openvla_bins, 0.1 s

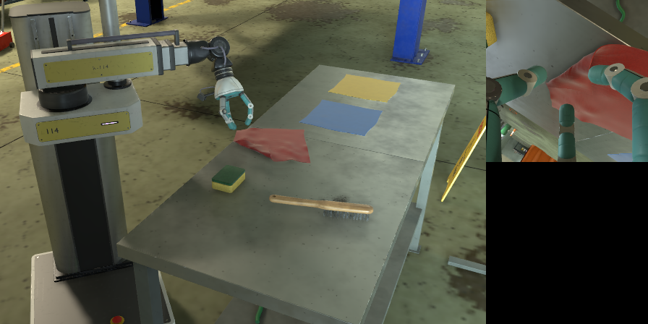R -18 -123 1697, 26 97 0, 57 -16 80, 48, tips 0 -32 147, 28 17 146, -28 16 147. Camera 792, 0 -88 -48

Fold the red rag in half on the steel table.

137 132 131 138 129 134 71 128 129 128 127 127 128 129 127 128
